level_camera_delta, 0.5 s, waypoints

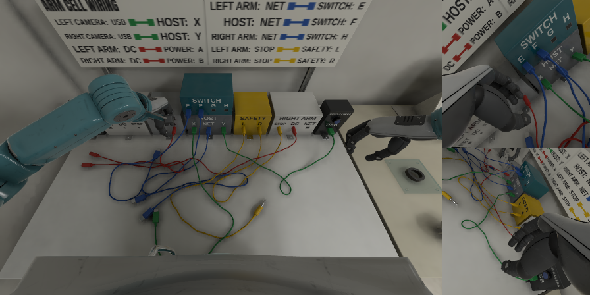R 359 373 244, 0 100 0, -77 0 64, 28, tips 16 25 124, 24 68 125, 7 69 125. L -167 408 358, 5 100 0, -2 0 -100, 28, tips 15 -25 124, 24 -68 125, 6 -68 125. Base. Head 0 55. Camera 547, 0 82 57, 100 0 0

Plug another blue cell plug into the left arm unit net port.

R500500500500500500499t500500500i500500500m500500500 L468531498502427496501t500500500i500500500m499500500 B500500500
